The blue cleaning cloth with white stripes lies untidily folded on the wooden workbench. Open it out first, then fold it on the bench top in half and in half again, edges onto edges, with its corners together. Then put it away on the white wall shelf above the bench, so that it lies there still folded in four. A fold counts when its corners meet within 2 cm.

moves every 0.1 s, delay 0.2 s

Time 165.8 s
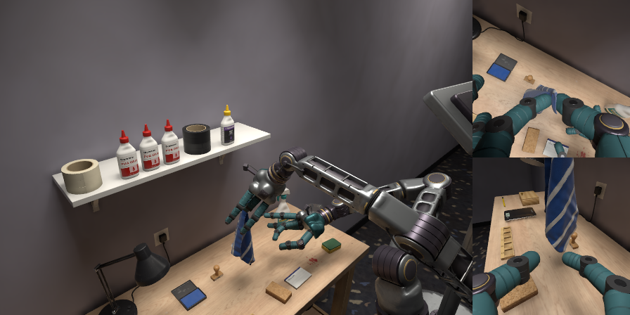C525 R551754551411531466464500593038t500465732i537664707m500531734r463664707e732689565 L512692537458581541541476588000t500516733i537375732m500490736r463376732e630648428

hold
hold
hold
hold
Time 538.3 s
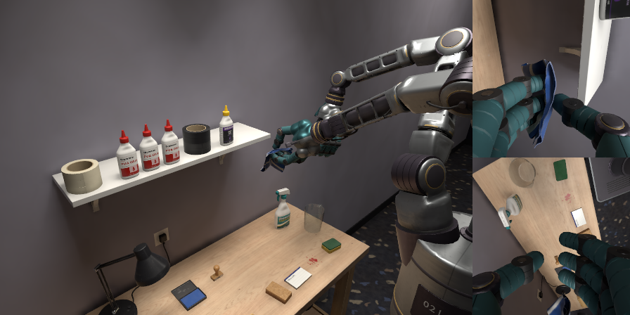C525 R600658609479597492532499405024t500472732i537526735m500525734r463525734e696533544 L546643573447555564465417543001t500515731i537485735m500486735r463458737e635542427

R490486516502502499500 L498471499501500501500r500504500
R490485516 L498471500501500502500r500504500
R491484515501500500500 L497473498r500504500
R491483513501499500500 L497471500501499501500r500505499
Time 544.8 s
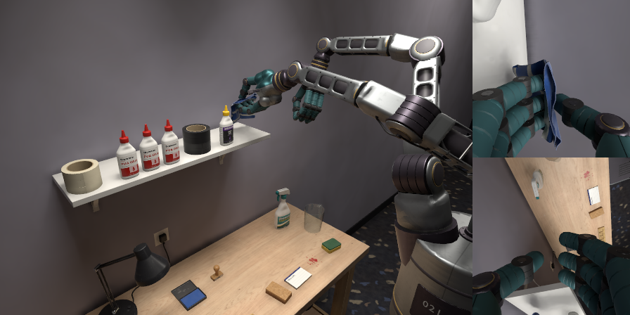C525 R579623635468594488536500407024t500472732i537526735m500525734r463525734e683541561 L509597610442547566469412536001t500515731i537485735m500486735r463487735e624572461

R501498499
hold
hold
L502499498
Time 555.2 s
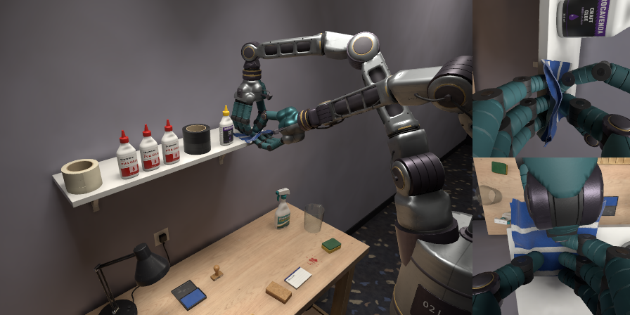C525 R516629602500600500425500434024t500472732i537525735m500525735r463525735e618537554 L528631585435547560466412532006t500527731i537485735m500493732r463487735e638545445

Rm500503500 Lm500501499
Lm500501499
L502499501m500501499
L503499501m500501499
L503499501m500501499
Rm500501500 Lm500501499
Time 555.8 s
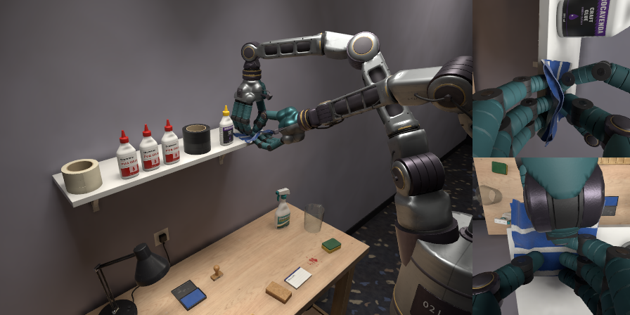C525 R516629602500600500425500434026t500472732i537525735m500526734r463525735e618537554 L528631585435547560466412532008t500531732i537485735m500495731r463487735e638545445

Lm500501499
Ri500502500 Lm500501499
Rm500500501 Lm500501499
Lm500501499
L505498498m500501499
L508498496m500501499
R503502499t500497501 L510497495m500501499
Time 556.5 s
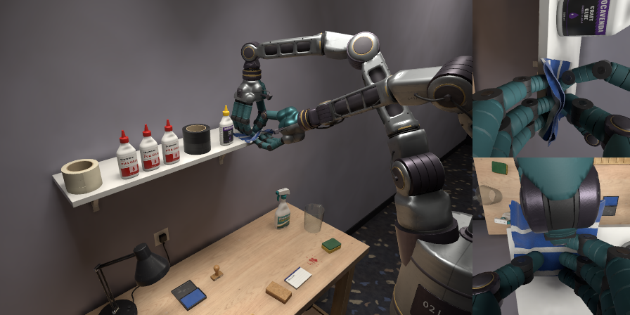C525 R516629602500600500425500434025t500472732i537526734m500526735r463525735e618536554 L528631585435547560466412532006t500531732i537485735m500497729r463487735e638545445

Rt500497500 L510497496m500501499
Ri500500501 L510498497m500501499
R503502500 L510499497
L510499497
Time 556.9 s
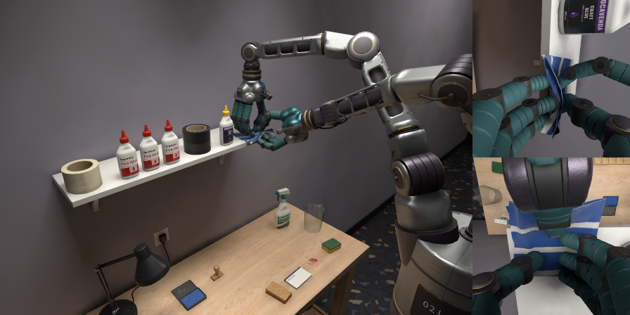C525 R516629602500600500425500434025t500472732i537526734m500525735r463525735e618536554 L532631584435547560466412532005t500531732i537485735m500498728r463487735e639543443

Rt500499501 L511499497
Ri500501500 L511499497
L511500497
L510501496501501501500
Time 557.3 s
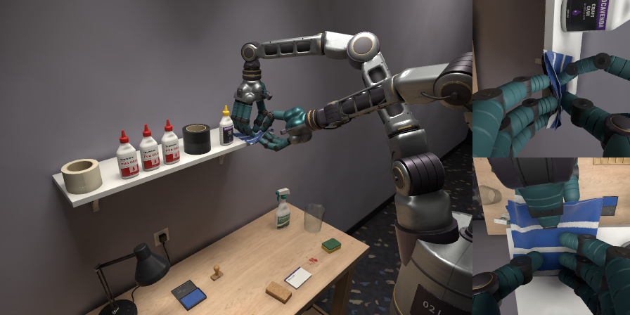C525 R516629602500600500425500434026t500471732i537525735m500525735r463525735e618537554 L535631583435547560466412532004t500531732i537485735m500498727r463487735e639542441

Rt500499501 L509501496
L508503494501502501500
L508502495502502502500
L508504494502502502500
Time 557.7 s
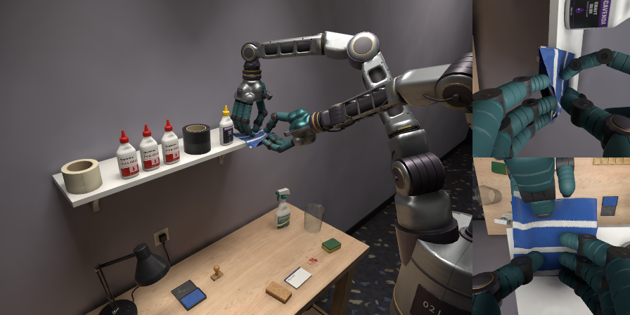C525 R516629602500600500425500434025t500472732i537526735m500525735r463526735e618537554 L539631581435546561467411532004t500531732i537485735m500498727r463487735e638542437

Ri500500499 L508503495503503502500
Ri500499500 L508503495503503502500
Rr500502500 L507503494503502502500e486512489
L508503495502502502500
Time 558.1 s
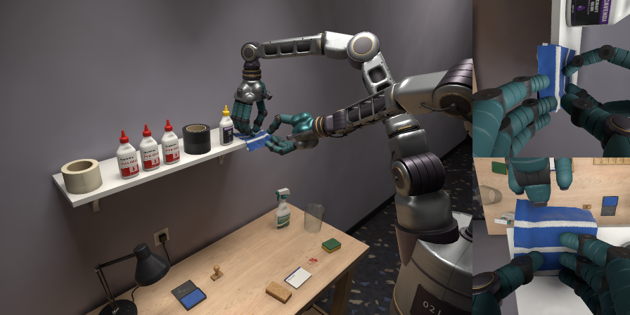C525 R516629602500600500425500434025t500472732i537526734m500525735r463526735e618537554 L541633579435542564471409530004t500531732i537485735m500498727r463487735e633545430

L508503496502503502500
L505501497
Rt500499500r500501501 L503500499501501501500
L502498500
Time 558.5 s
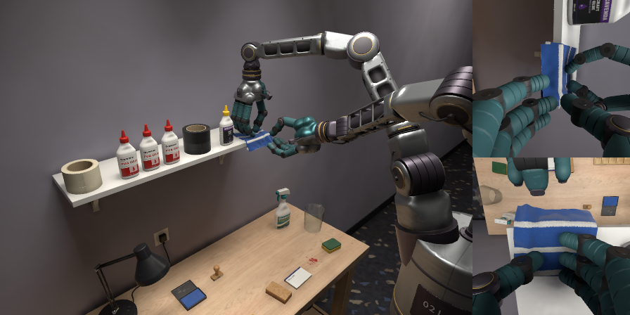C525 R516629602500600500425500434025t500472732i537525735m500525735r463526734e618537554 L544635577436538567474408528004t500531732i537485735m500498727r463487735e629548425

Ri500501500 L502499500
hold
Rr500501501
hold
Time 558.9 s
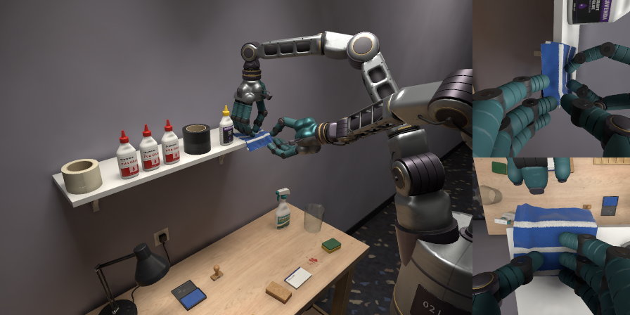C525 R516629602500600500425500434025t500472732i537525735m500525735r463526734e618537554 L544635577436537567475407528004t500531732i537485735m500498727r463487735e628549423

hold
Rt500500501
hold
hold
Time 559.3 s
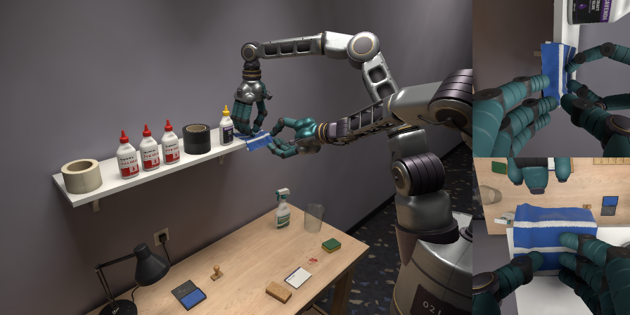C525 R516629602500600500425500434025t500472732i537525734m500525735r463525735e618537554 L544635577436537567475407528004t500531732i537485735m500498727r463487735e628549423

hold
hold
Rm500501500
Rm500500499 Lt500497501m500495503r500498500
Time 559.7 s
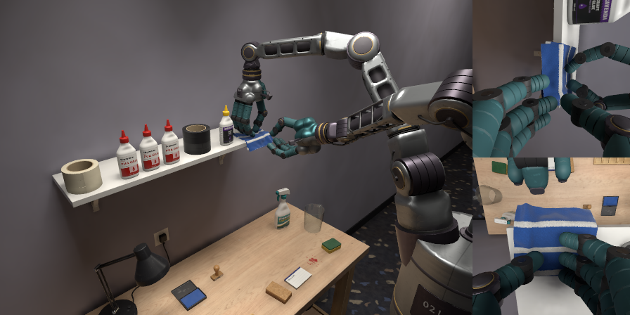C525 R516628602500600500425500434025t500472732i537525734m500525735r463526735e618536554 L544635577436537567475407528004t500531732i537485735m500498727r463487735e628549423

Rt500500499m500500499
Rm500500501r500501500 Lm500495503
Rm500500501r500501500 Lt500496500m500495502
Rr500501500 Lt500495500m500495503
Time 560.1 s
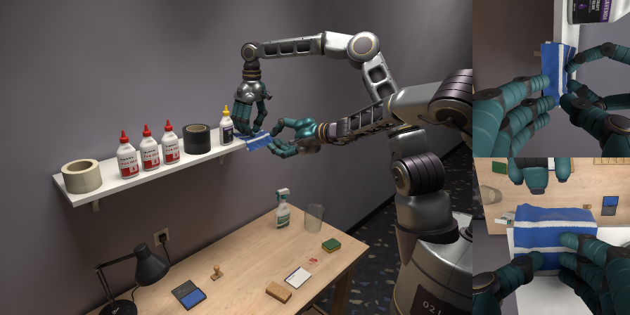C525 R516629602500600500425500434025t500472732i537525734m500525734r463526735e618537554 L544635577436537567475407528006t500529733i537485735m500495730r463485735e628549423

Lt500495499m500495502
Rt500500501r500500501 Lt500494499m500495502
Lt500496499m500495502
hold
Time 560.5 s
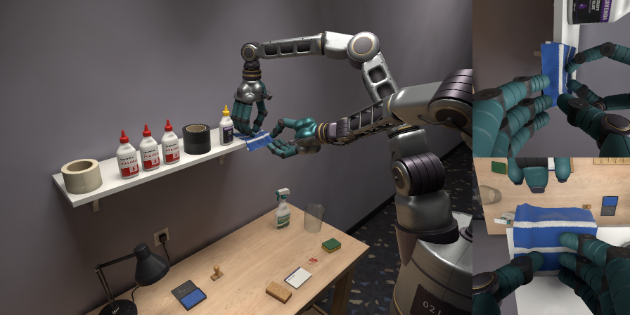C525 R516629602500600500425500434024t500472731i537525734m500525735r463525734e618537554 L544635577436537567475407528007t500524732i537485735m500489732r463485735e628549423

Rm500501500
Rr500501500 Lm500499501
hold
Ri500501501
L502503499501503500500
L504513496502510501500
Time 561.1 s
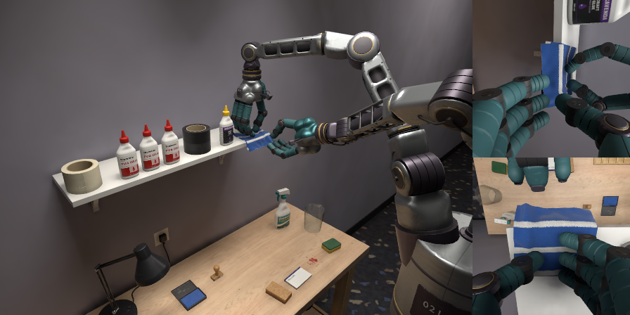C525 R516629602500600500425500434024t500472732i537525734m500525734r463525735e618536554 L544635577436537567475407528008t500521732i537485735m500485735r463485735e628549423

Rt500499500 L504522493503516502500
R502502499 L504525491505519503500
L504525492506519503500
L504524494506519503500
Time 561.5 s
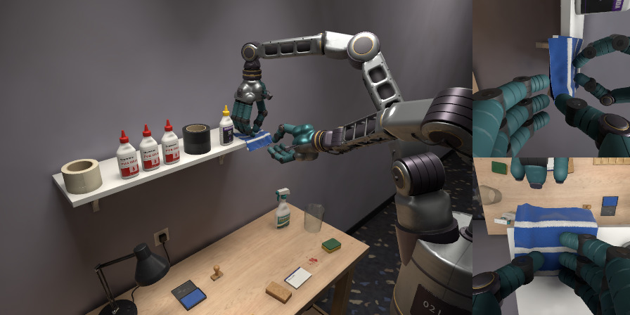C525 R516629602500600500425500434024t500473732i537526735m500526734r463526735e618537554 L546641576446535577480406529008t500521732i537485735m500485735r463485735e620557415

L504522498506520502500
R504502501i500501500 L503520501506520502500
L501518503506519501500
L500516505506519501500
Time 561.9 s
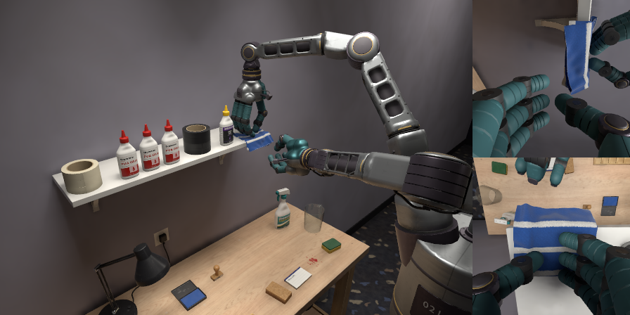C525 R516629601500600500425500434025t500472732i537525735m500525734r463525734e618537554 L548651575468529590490404527008t500521732i537485735m500485735r463485735e606585396

Rr500501501 L499514507506519500500
Rt500499501 L498514510507518500500
Rm500500501 L498513512507517500500e494572529
L498513514506517500500
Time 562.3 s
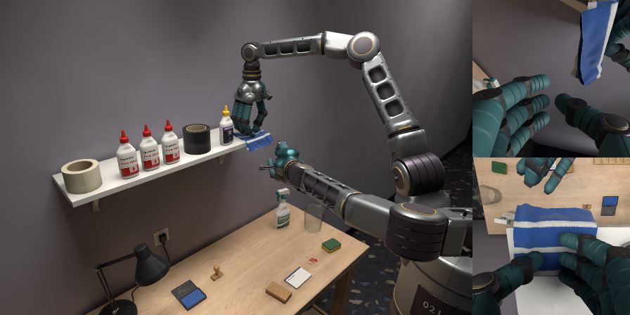C525 R516629601500600500425500434025t500472732i537525735m500525734r463525734e618537554 L548657578493523597498403523008t500521732i537485735m500485735r463485735e599615392

R503502500 L498512514506516499500
L499512514505515499500
Rm500501500 L499510513505513500500
L500506511504510500500
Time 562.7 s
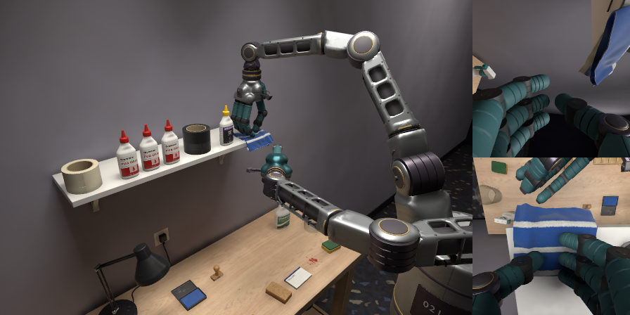C525 R516629601500600500425500434025t500472732i537525735m500525735r463525735e618536554 L547662583519515597501401515008t500521732i537485735m500485735r463485735e598637407

L501505509503507500500
L501503507502505500500
L499502508502505500500
L499501508502505500500
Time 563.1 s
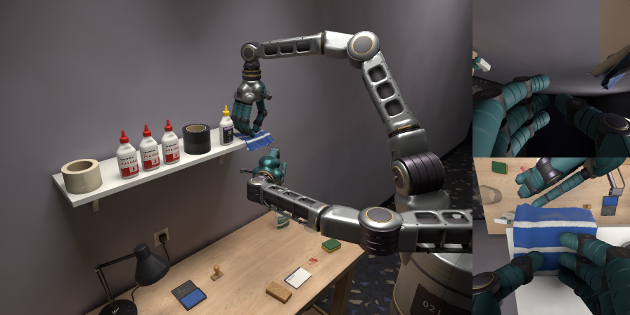C525 R516629601500600500425500434025t500472732i537525735m500525735r463525735e618536554 L547666587534511594503401510008t500521732i537485735m500485735r463485735e600643428

L504502506501504500500
hold
Ri500501500m500501500r500502500
hold
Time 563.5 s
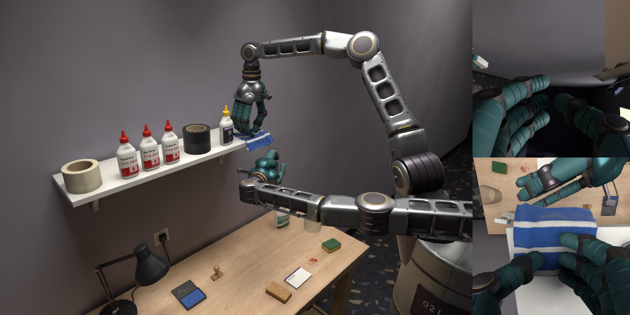C525 R516629602500600500425500434025t500472732i537525735m500525735r463525735e618536554 L546668589540509591503400508008t500521732i537485735m500485735r463485735e605644449

L504498498
Rt500500499r500502501
L505498500
Rm500501501
